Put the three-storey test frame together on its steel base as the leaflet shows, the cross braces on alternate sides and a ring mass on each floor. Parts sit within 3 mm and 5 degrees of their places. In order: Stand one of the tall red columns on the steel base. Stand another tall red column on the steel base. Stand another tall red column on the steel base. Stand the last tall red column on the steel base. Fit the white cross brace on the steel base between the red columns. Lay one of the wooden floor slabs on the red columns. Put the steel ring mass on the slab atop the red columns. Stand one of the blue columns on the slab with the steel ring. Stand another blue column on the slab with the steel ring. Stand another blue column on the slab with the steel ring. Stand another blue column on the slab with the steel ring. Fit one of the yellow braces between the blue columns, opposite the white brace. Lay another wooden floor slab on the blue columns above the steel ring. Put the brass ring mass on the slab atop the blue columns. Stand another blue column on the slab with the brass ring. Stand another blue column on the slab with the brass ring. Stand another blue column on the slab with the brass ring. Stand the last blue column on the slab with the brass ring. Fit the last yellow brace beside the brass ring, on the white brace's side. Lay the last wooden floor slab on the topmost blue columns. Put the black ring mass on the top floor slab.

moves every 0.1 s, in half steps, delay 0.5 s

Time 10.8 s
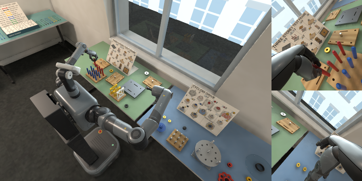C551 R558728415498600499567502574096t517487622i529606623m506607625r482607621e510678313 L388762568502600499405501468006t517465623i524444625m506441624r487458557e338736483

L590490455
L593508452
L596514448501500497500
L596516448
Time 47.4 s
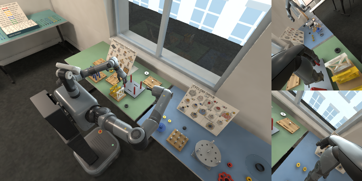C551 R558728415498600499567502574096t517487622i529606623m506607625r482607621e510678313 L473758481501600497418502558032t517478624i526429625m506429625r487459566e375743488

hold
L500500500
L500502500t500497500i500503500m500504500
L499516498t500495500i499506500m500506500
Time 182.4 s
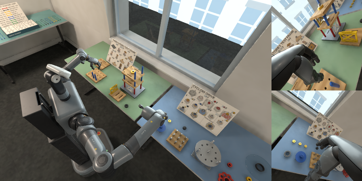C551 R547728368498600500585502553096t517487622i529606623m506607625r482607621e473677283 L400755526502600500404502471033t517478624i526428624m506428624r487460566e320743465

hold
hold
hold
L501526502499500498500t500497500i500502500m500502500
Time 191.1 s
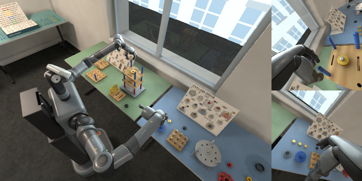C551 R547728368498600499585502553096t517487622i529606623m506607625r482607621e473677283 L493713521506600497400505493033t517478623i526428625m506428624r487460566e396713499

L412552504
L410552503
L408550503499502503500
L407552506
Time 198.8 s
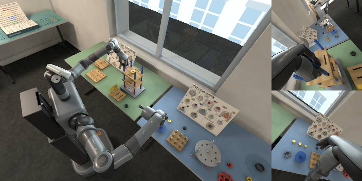C551 R547728368498600499585502553096t517487622i529606623m506607625r482607621e473677283 L478721502504600497410505543007t517466623i524443625m506443624r486457556e384721500

L500512500
L499506498
hold
hold
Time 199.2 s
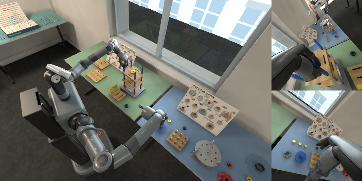C551 R547728368498600499585502553096t517487622i529606623m506607625r482607621e473677283 L478722502504600497410505543007t517466623i524443625m506443624r486457556e384722500

hold
Lt501494499i500504499m500503499
L500500500t501500500i500500501m500501500
Lt500501500i500499500m500499500
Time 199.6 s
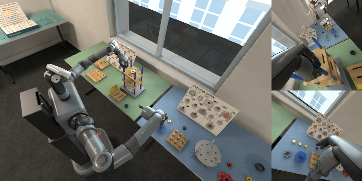C551 R547728368498600499585502553096t517487622i529606623m506607625r482607621e473677283 L478725501504600497410505543007t517466623i524443625m506443624r486457556e383723499

L500500500t500501500i500498500m500498500
Lt500502500i500498499m500497500
Lt500502500i500497500m500497500
Lt500509500i501490500m500490500r500501504
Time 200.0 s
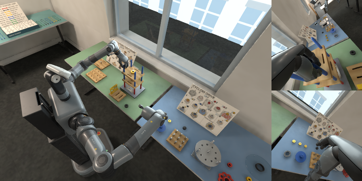C551 R547728368498600499585502553096t517487622i529606623m506607625r482607621e473677283 L478725501504600497410505543007t517466623i524443625m506443624r486457556e383723499

L500494500t500509500i501489500m500489500r500502506
L500472500t500507500r500502508
L502444499m500496500
L503424501r500500504
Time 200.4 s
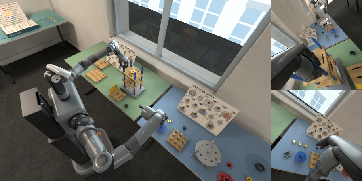C551 R547728368498600499585502553096t517487622i529606623m506607625r482607621e473677283 L478725501504600497410505543011t517469623i525441625m506440625r486457556e383723499

L501420502
L501450502r500500502
L501484502
hold
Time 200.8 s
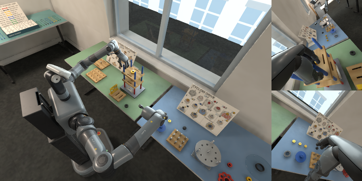C551 R547728368498600499585502553096t517487622i529606623m506607625r482607621e473677283 L478722501504600497410505543030t517477624i526430625m506430625r487459562e384722500

L498500501
hold
B503500507
B507500520
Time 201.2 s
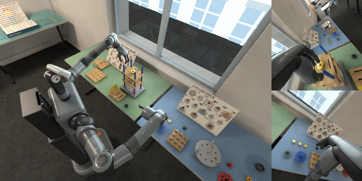C551 R547728368498600499585502553096t517487622i529606623m506607625r482607621e473677283 L478708502504600497410505543032t517478623i526429625m506429625r487459566e389714501

B512501535
R501502508 L501504508 B516501548
B520501556
R499498504 B522501562
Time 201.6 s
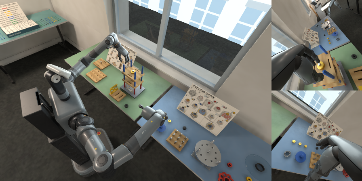C551 R547728368498600499585502553096t517487622i529606623m506607625r482607621e473677283 L478708502504600497410505543032t517478623i526429625m506429625r487460567e389714501

R501498502 L498500501 B524502567
L497498499 B524502570
B524502569
B523501564
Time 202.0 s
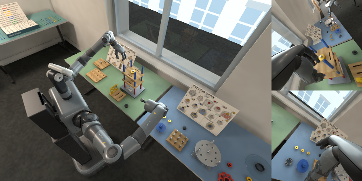C551 R550728387498600500579502561096t517487622i529606623m506607625r482607621e486677295 L469708513504600498406505534032t517478623i526429625m506429625r487460567e380714503

B520501558
B517501549
L501498496 B513501539
R499498496 B508501525
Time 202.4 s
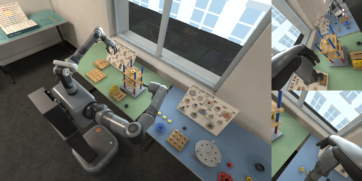C551 R552728429498600499564502577096t517487622i529606623m506607625r482607621e508677325 L445708534505600498401505513032t517478623i526429625m506429625r487460567e360714506

R501500496 B503500512
R501500491 L504496494
R502500493 L504496494
hold
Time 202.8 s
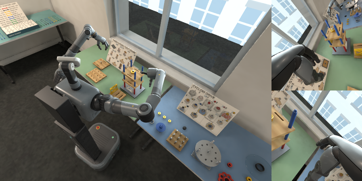C551 R546728464499600498550502587096t517487622i529606623m506607625r482607621e522677353 L423708549505600499400505495032t517478623i526429625m506429625r487460567e344714505

hold
hold
hold
hold
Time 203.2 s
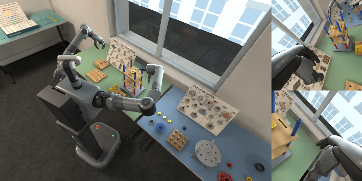C551 R544728471499600498546502589096t517487622i529606623m506607625r482607621e525677360 L417708551505600499401505491032t517478623i526429625m506429625r487460567e341714505

hold
hold
L510516480500508500500
L520534456500514500500
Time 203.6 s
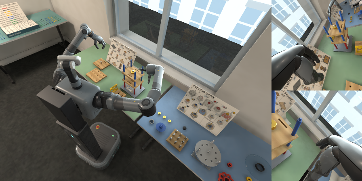C551 R544728472499600498546502589096t517487622i529606623m506607625r482607621e525677360 L417708551505600499401505491032t517478623i526429625m506429625r487460567e341714504

L531544440500520500500
L537548431501524502500
L538554429499526503500
L538556429498526501500
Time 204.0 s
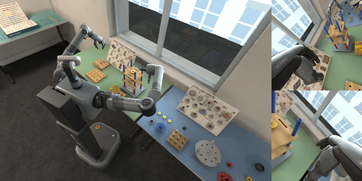C551 R544728472499600499545502589096t517487622i529606623m506607625r482607621e525677361 L416708551505600499401505491032t517478623i526429625m506429625r487460567e340714504

L537556427500526500500
L537554425500526500500
L537556425499526503500
L537556427499528503500
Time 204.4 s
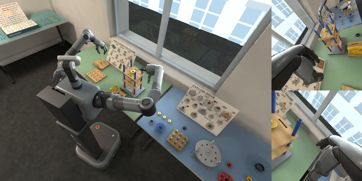C551 R544728472499600499545502589096t517487622i529606623m506607625r482607621e525677361 L423717539504600499400504505032t517478623i526429625m506429625r487460567e340720502

L538556429500526500500
L538558429500526500500
L537560427500524500500
L536562428500524500500
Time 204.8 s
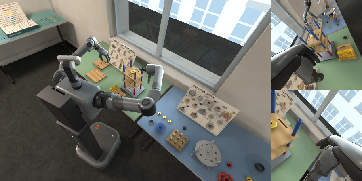C551 R544728472499600499545502589096t517487622i529606623m506607625r482607621e525677361 L431729523503600498403503525032t517478623i526429625m506429625r487460567e341728500

L532566429500524500500
L531570432500522500500
L528572441500518500500
L522568456500514500500
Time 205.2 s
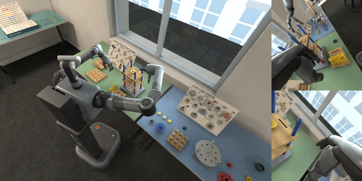C551 R544728472499600499545502589096t517487622i529606623m506607625r482607621e525677361 L439742508501600498410502544032t517478623i526429625m506429625r487460567e345735498

L513560472500510500500
L504546488
L499526498
hold
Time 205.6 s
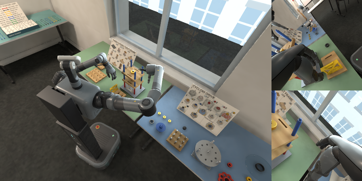C551 R544728472499600499545502589096t517487622i529606623m506607625r482607621e525677361 L447756492500600498419502559032t517478623i526429625m506429625r487460567e350741495

hold
hold
hold
L500516500t500497500i500504500m500503500
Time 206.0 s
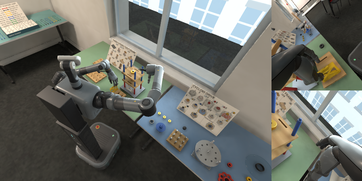C551 R544728472499600499545502589096t517487622i529606623m506607625r482607621e525677361 L450769486500600498424501565032t517478623i526429625m506429625r487460567e351746492

L502532499t500495500i499506500m500505500
L502532499m500505500
L500524500t500496500i499506500m500505500
L500514500t500496500i499506500m500505500
L500506500500502500500i499506500m500505500
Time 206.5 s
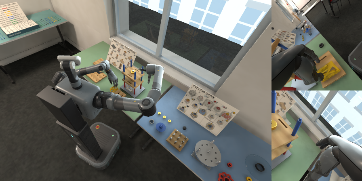C551 R544728472499600499545502589096t517487622i529606623m506607625r482607621e525677361 L450771486500600498424501565032t517478623i526429625m506429625r487460567e351746492

Lt499496500i499507500m500505500
L498500501500500500500t499496500i499507500m500505500
Lt500501500i500502499m500505500
L500500500m500505500
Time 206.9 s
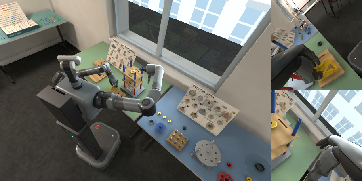C551 R544728472499600499545502589096t517487622i529606623m506607625r482607621e525677361 L450777486500600498424501565021t517473623i525436625m506435625r487460567e350748490

L500500500t501495499i500505498m500501499
Lt501488498i499507499m500501499r500500498
L500498500t501483496i499510498m500503498r500500497
L499490498t501483495i499510497m500505497
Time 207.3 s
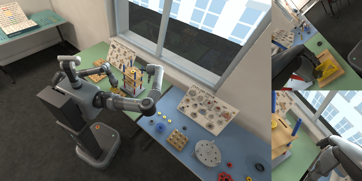C551 R544728472499600499545502589096t517487622i529606623m506607625r482607621e525677361 L450778486500600498424502565013t517471624i524442626m506441625r487460567e350748490

L501478497500498500500i499511496m500506497r500500497
L504460494500494500500t502485496r500500497
L510444488500490500500
L522432479500480500500r500500497
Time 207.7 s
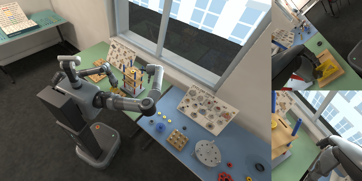C551 R544728472499600499545502589096t517487622i529606623m506607625r482607621e525677361 L450777485500600498424502565012t517471624i524443626m506442625r487460566e350748490

L531426474500470500500
L536430470500464500500
L538438469500464500500r500499497
L537442472500464500500
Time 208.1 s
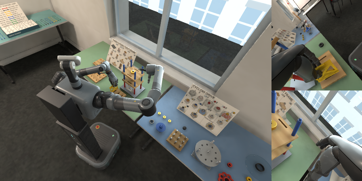C551 R544728472499600499545502589096t517487622i529606623m506607625r482607621e525677361 L451771484500600498422502563011t516470624i524443626m506442624r487459562e351747491

L535444474499464498500e547492506
L533446480499464498500e551490505
L534446483500464500500m500505498r500499499e553482506
L535448490500464500500
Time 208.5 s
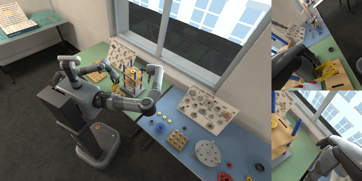C551 R544728472499600499545502589096t517487622i529606623m506607625r482607621e525677361 L458756479500600498410501543011t516470624i524443625m506442624r487459560e357745494

L534450494502466499500
L532452499502466499500
L531452504500464500500
L529454509500464500500
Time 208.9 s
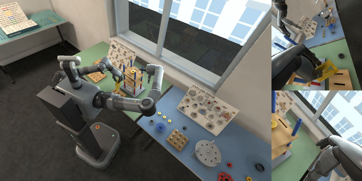C551 R544728472499600499545502589096t517487622i529606623m506607625r482607621e525677361 L466744473501600498402502517011t516470624i524443625m506442624r487458557e367742496

L528454513500464500500
L530454519500464500500
L531456521502466499500e537450508
L530460523502468499500e524438515
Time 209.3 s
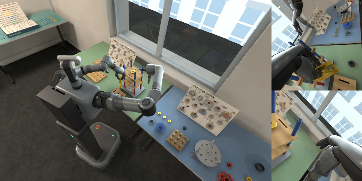C551 R544728472499600499545502589096t517487622i529606623m506607625r482607621e525677361 L473733472502600499400501490011t516470624i524443625m506442625r486458557e379736498

L524464525500470500500e517440513
L514478516499482498500e509462507
L504492505
hold
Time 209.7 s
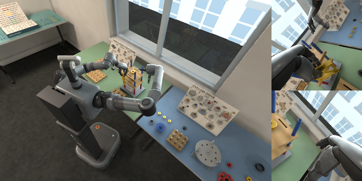C551 R544728472499600499545502589096t517487622i529606623m506607625r482607621e525677361 L480723475502600499407501463011t516470624i524443625m506442625r486458557e390728498

L498500501502500499500
hold
L500500500
L503496501500498500500
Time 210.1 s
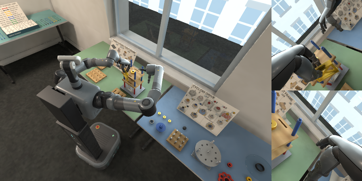C551 R544728472499600499545502589096t517487622i529606623m506607625r482607621e525677361 L485717479502600499415501448011t516470624i524443625m506442625r486458556e394717500

L511482513498486501500e505462507
L520464527496474499500e515440505
L526454535497466499500e516430503
L526458537497464497500t504485496i499511496e516438498
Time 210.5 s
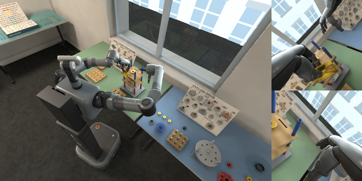C551 R544728472499600499545502589096t517487622i529606623m506607625r482607621e525677361 L484717479502600500415502448011t516470624i524443625m506442625r486458556e394716500

L523484534497468497500e515468495
L518516526497474499500e514498493
L509534514499484498500e506510498
L504534505e496516501
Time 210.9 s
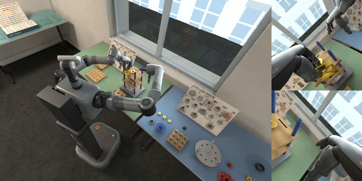C551 R544728472499600499545502589096t517487622i529606623m506607625r482607621e525677361 L488712483502600498423501437011t516470624i524443625m506442625r486458556e395710501

L500520500
L499508498
hold
Lt502485496i499512496m500504499
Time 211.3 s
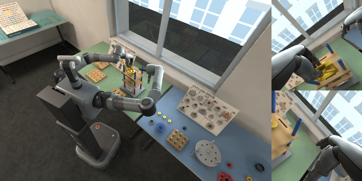C551 R544728472499600499545502589096t517487622i529606623m506607625r482607621e525677361 L493711489504600497439500421011t517470624i524443625m506442624r486458556e399702500

hold
L496498501500504500500
L494500500500506500500
L496506499497504499500
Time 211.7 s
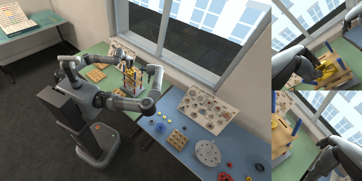C551 R544728472499600499545502589096t517487622i529606623m506607625r482607621e525677361 L493715489505600497439501420011t517470624i524443625m506442624r486458556e398704500

L500512500
L502514499
L501514497
L499512498
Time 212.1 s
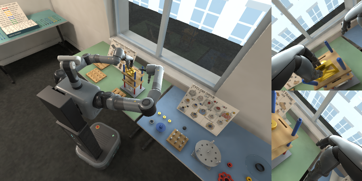C551 R544728472499600499545502589096t517487622i529606623m506607625r482607621e525677361 L493715489505600497438501421011t517470624i524444626m506442625r486458556e398705501

L498508501
L498504501
hold
hold
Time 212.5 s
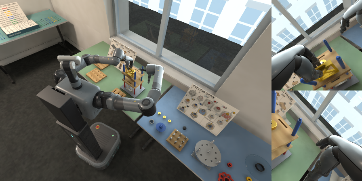C551 R544728472499600499545502589096t517487622i529606623m506607625r482607621e525677361 L493717489505600496437500422011t517470624i524444626m506442625r486458556e397706501

L500500500t501493498i499506498m500502499
L500498500t501500500i500501500m500501500
Lt500501500i500499500m500499500
Lt500501500i500498500m500498500
Lt500501500i500498500m500497500
L500498500t500502500i500497500m500497500
Lt500507500i501489499m500491500r500501504
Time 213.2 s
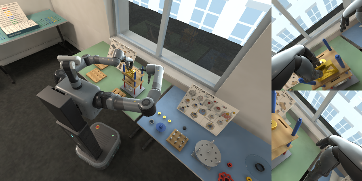C551 R544728472499600499545502589096t517487622i529606623m506607625r482607621e525677361 L493719489505600496437500422012t517471624i524443626m506442625r486458556e396707501

L498494501t500510499i502484499m500487499r500502506
L497472499t500507500i501488499r500502508
L493450505t500502500m500494500
L472456529t500499500r500500504
L448474557503502501500t500498500
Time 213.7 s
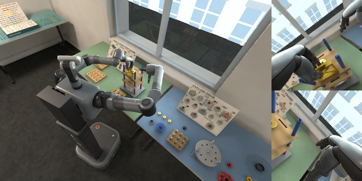C551 R544728472499600499545502589096t517487622i529606623m506607625r482607621e525677361 L493719489505600496437500422017t517473624i525441626m506439625r486458556e397707501

L435500574r500500502
L433522579e426520525
L433532579
L433534579
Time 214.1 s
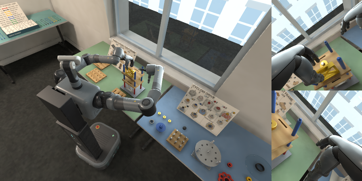C551 R544728472499600499545502589096t517487622i529606623m506607625r482607621e525677361 L492713490505600496437500422038t517482624i526427625m506427624r487460564e397704501

L432536578501502502500
L433538575
L433540575
L435540574503500501500
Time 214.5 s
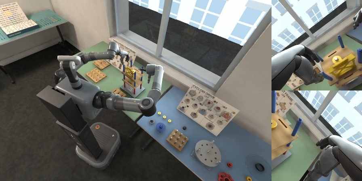C551 R544728472499600499545502589096t517487622i529606623m506607625r482607621e525677361 L481711502505600497436501423037t517480624i526427625m506427625r487460566e384707506

L435540574
L435542574
L434544571e436510487
L433546569501502502500
